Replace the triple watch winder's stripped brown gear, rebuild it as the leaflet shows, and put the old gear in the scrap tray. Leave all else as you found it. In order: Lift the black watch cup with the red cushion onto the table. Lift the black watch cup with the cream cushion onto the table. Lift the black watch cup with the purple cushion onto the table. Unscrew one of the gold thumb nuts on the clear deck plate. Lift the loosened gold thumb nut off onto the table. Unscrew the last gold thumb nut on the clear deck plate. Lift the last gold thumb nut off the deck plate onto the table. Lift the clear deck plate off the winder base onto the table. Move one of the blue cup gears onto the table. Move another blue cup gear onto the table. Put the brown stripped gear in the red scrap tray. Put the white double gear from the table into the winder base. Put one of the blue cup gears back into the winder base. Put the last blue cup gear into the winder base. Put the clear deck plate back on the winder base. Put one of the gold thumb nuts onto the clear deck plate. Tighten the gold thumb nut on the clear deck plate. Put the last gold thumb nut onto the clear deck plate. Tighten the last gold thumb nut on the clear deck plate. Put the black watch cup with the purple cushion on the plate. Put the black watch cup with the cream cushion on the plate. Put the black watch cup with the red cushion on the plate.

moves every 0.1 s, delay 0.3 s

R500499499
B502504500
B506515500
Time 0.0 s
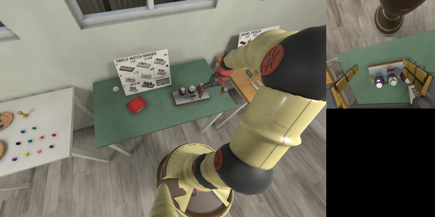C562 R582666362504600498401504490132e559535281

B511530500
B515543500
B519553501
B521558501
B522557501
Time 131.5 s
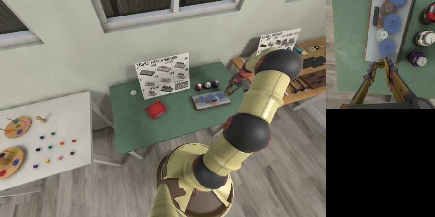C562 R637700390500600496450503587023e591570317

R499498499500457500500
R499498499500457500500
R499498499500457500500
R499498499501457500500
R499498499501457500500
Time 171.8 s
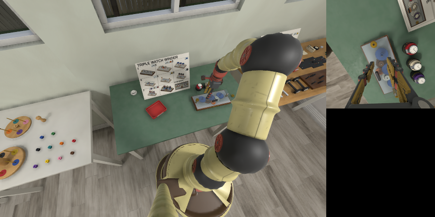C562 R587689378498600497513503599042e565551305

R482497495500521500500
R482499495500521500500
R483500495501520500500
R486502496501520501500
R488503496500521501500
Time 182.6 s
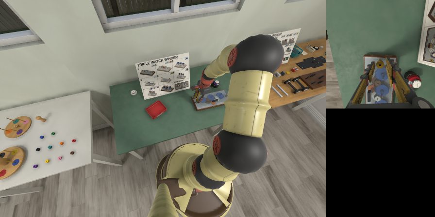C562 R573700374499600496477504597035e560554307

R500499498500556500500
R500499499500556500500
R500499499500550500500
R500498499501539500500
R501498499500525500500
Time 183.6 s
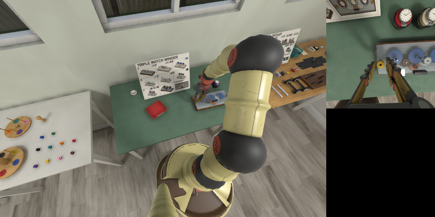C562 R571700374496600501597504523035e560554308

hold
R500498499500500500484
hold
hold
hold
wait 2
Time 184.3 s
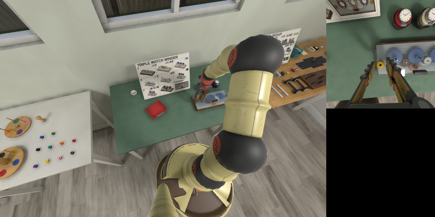C562 R571700374496600502597503523035e560554307

hold
hold
R501498499500497500494
R501498499500488500500
R501498499500476500500
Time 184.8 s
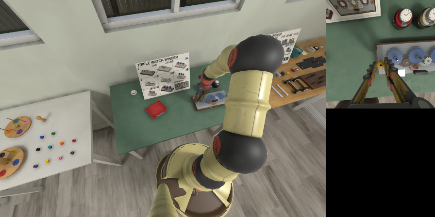C562 R571700374496600502597504523024e560554307

R501498500500461500500
R501498500500449500500
R501498500500443500500
R501498500500443500500
R501498500500443500500
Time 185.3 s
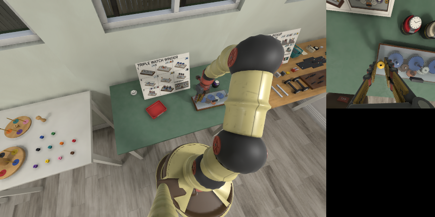C562 R571700373495600501586504551023e560554307

R501498500500443500500
R501498500501442500500
R501498501501442500500
R500499501501443500500
R500499501500443499500
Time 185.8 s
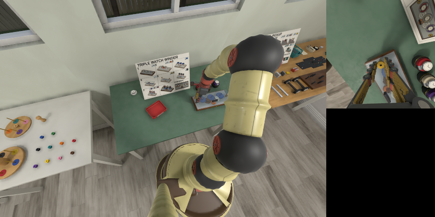C562 R572700374497600496506504600023e560554308

R500499501501442499500
R499499501501442500500
R499498501500443500500
R499498501500443500500
R499498501500442500500
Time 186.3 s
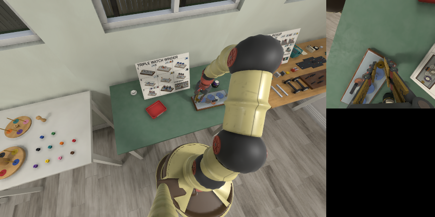C562 R573700375502600496420504560023e559554308

R499498501501442500500
R499498501501443500500
R498498501501443500500
R498498501500442500500
R498498500500442500500
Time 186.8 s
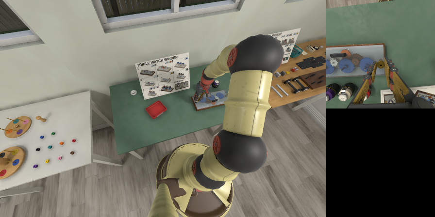C562 R572700376505600499406504466023e559554308

R498498500500443500500
R499498500501443500500
R499497499500442501500
R499497499500442500500
R500497499500443500500
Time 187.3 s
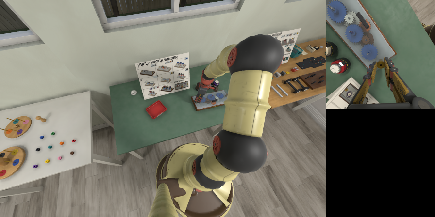C562 R571700376504600503476504403023e559554308

R500497499500446500500
R500497499500455500500
R500497498500468500500
R500497498500483500500
hold
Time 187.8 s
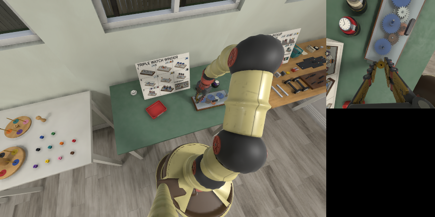C562 R570700375500600504567504426023e560553307

R500497499500499500500
hold
R500498499
hold
hold
hold
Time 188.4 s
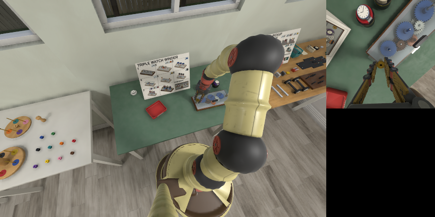C562 R570700374498600504586504449023e560553307

hold
R500498499500500500514
R500498499500500500512
hold
hold
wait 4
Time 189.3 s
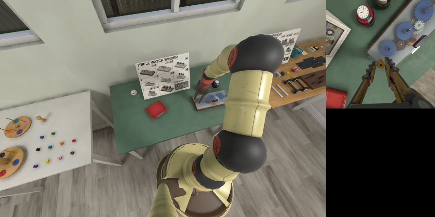C562 R570700375498600504586504449031e560553307

R500499499500505500500
R500498498500515500500
R500497498501529500500
R500497498501543500500
R500498499500552500500
R500499499500556500500
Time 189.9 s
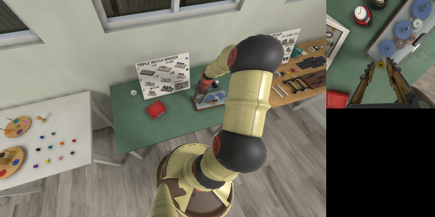C562 R570700375499600504581504442035e560554308

R500499500500557500500
R500499499500557500500
R500498499500557500500
R500499499500556500500
R499499499501556500500
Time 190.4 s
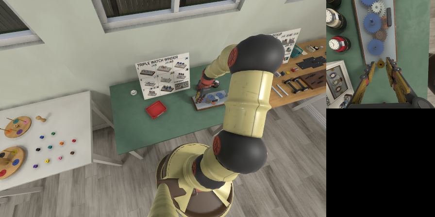C562 R570700376503600504509504400035e559553307

R499499499501557500500
R499498499500557501500
R500498499500557501500
R501498499500557500500
R501499499500556500500
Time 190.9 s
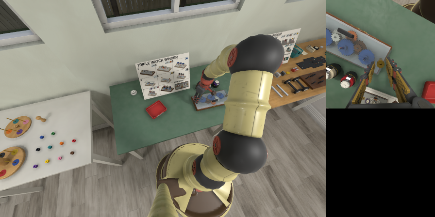C562 R571700376505600501422505438035e559553307

R500498499500556500500
R500498499500557500500
R500498499500557500500
R500499499501557500500
R500499499501556500500
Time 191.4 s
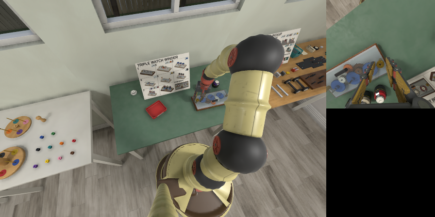C562 R573700375503600497405504530035e560553307

R500498499500556501500
R500498499500557501500
R501499499500557500500
R500500499500557500500
R499499499500556500500
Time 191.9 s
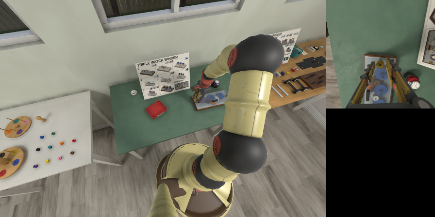C562 R573700374499600496473504596035e560553307

R499498499501556500500
R500498499501557500500
R500498499500552500500
R500498499500541500500
R500498500500527500500
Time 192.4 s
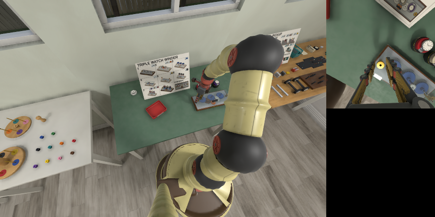C562 R571700373496600499565504576035e560553307

R500498499500514500500
hold
hold
hold
R499499499500499500484
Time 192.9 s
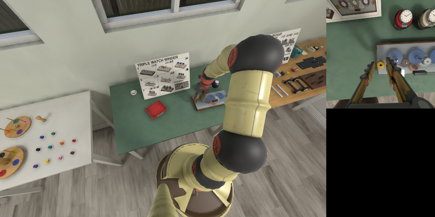C562 R570700374496600502597504523035e560553307

hold
hold
hold
hold
hold
R500498499
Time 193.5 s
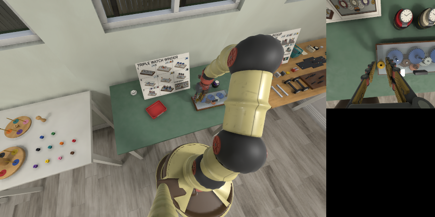C562 R570700374496600501597504524029e559553307

hold
R500498499501496500494
R500498499501485500500
R500498499500471500500
R500498499500457500500
R500498499500448500500
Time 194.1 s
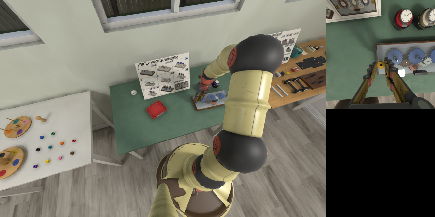C562 R570700374496600502597504525024e559553307

R500498500500444500500
R501498500500443500500
R501498500500443500500
R501498501500443500500
R501498501500443500500
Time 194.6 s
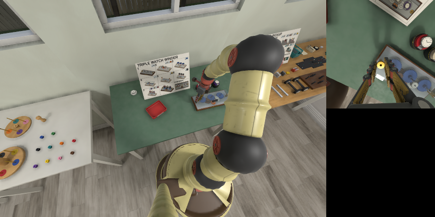C562 R571700373496600498555504583024e560553307

R501498501501443500500
R501498501501444500500
R501498502501444500500
R501498502501443500500
R500498502501443500500
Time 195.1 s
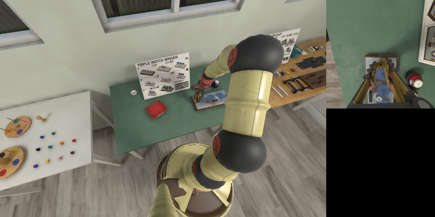C562 R573700374499600495461504592024e560554308

R499497502501443500500
R499497502501443500500
R499497501501443500500
R499497501501443500500
R499497501501443500500
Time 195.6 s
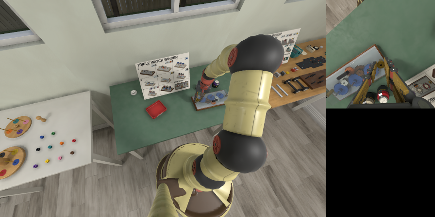C562 R573700376503600496402504518023e559554308

R498497500501443500500
R498497500501444500500
R498497500500444500500
R498497500500443500500
R498497499500443500500
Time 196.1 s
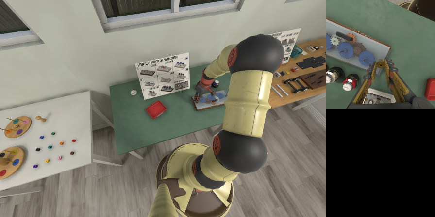C562 R571700376505600501431504428023e559553308

R498497499500443501500
R498497499500443501500
R499497498500443500500
R499497498500448500500
R499497498500459500500
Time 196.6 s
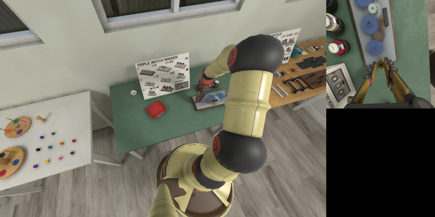C562 R570700376502600504521504402023e559553307

R499497498500473500500
R499497498500486500500
hold
hold
R500498499500500500500
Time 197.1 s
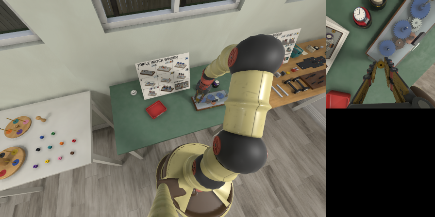C562 R570700375499600505584504446023e559553307

hold
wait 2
R500498499500500500515
R500498499500500500512
hold
hold
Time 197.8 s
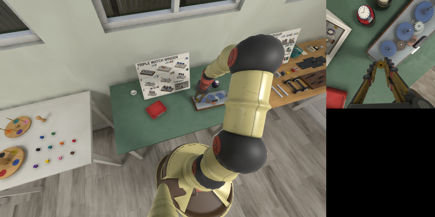C562 R570700375498600504587504450023e560553307

hold
hold
R500499499500501500500
R500499498500509500500
R500498498500520500500
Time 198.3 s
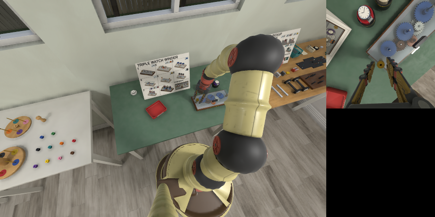C562 R570700375498600504587504450038e559553307

R500498498500534500500
R500498499500546500500
R500498499500554500500
R500498499501557500500
R500499499501557500500
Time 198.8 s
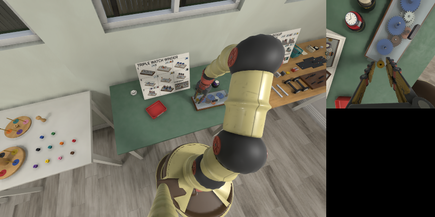C562 R570700375500600505565504424035e559553307

R500499499500556500500
R500499499500556501500
R500498499500557500500
R500498499500557500500
R500498499500557500500
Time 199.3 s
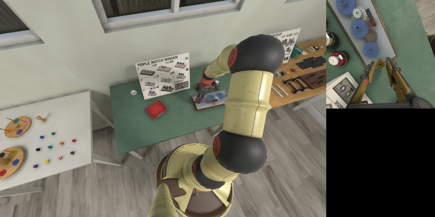C562 R571700376504600503474504404035e560553307

R500499499500557500500
R500499499500557500500
R500498500501556500500
R500498499501556500500
R500498498500557501500
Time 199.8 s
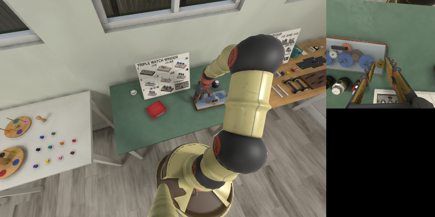C562 R572700376505600499405504469035e560553307

R500498498500557501500
R500498499500557500500
R500499499500556500500
R500499499500556500500
R500499499500557500500
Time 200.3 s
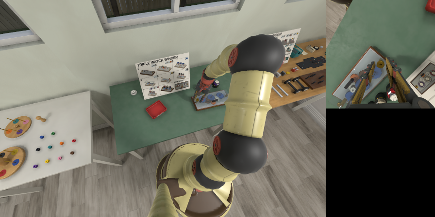C562 R573700375501600496422504562035e560553307

R500499499500557500500
R500499499501557500500
R500498499501556500500
R500498499500556500500
R499498499500557500500
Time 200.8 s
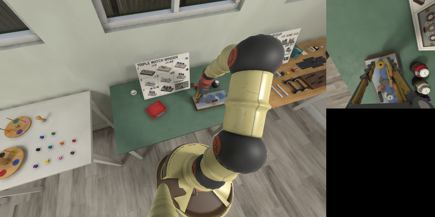C562 R572700374497600496508504600035e560553307

R499498499500557500500
R499498499501549500500
R500498499501538500500
R500498499500523500500
hold
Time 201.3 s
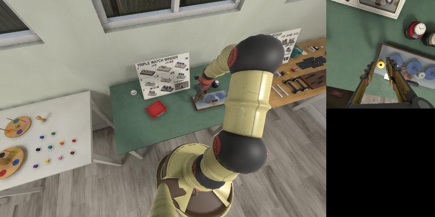C562 R571700373496600500587504549035e559553307

R500499499
hold
hold
R500498499501500500484
hold
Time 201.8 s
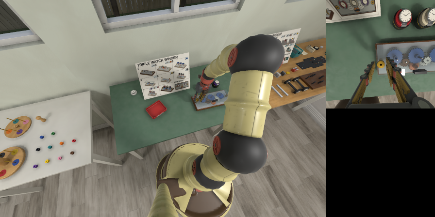C562 R570700374496600501597503523035e559553307

hold
hold
hold
hold
hold
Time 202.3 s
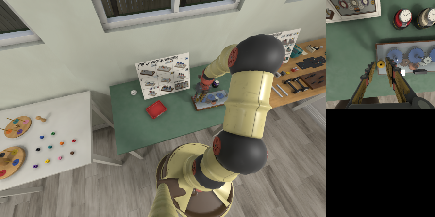C562 R570700374496600502597503523032e559553307

hold
R500499499500497500494
R501499499500487500500
R501499499500474500500
R501499499500459500500
R501499499500449500500
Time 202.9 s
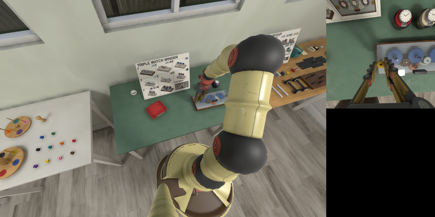C562 R570700374496600502597503524023e559553307

R501499500500444500500
R501499500500443499500
R501499500500443499500
R501499500500444500500
R500499501500444500500
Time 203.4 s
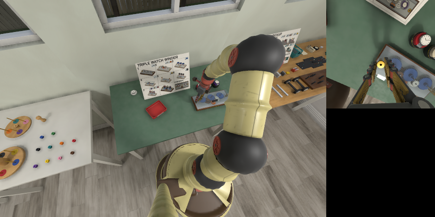C562 R572700373496600499558504581023e560553307

R500499501500443500500
R500499500500443500500
R500499500500443500500
R500499500500443500500
R500499500500443500500
